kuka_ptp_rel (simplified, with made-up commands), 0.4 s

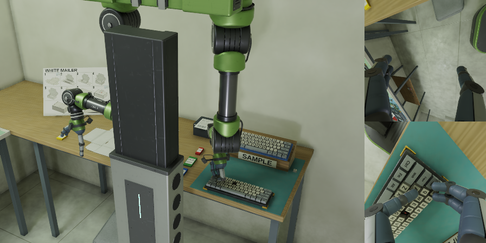R joints -29 -10 83 -8 -105 -15, 298 -112 833, 8 8 -99, 72 69 11, 24, tips 0 -21 130, 12 20 131, -12 20 131. L joints 91 -14 112 -13 -115 -18, 46 524 976, -4 36 -93, -27 -90 -33, 126, tips 0 75 145, 12 -74 147, -12 -74 147. Torso joints 833. Base. Camera -1126 -686 1933, 78 42 -47, 47 -88 0

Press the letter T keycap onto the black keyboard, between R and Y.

R: PTP_REL {A1 14.26, A2 -3.79, A3 14.09, A4 9.09, A5 -3.67, A6 18.03}
R: GRIP(35.0)
R: SET_thumb({thumb_x 0.0, thumb_y -1.1, thumb_z -0.8})
R: SET_index({index_x 0.0, index_y 2.6, index_z 0.0})
R: SET_middle({middle_x 0.0, middle_y 2.6, middle_z 0.0})
L: PTP_REL {A1 -0.01, A2 0.03, A3 -0.05, A4 0.00, A5 0.01, A6 0.01}
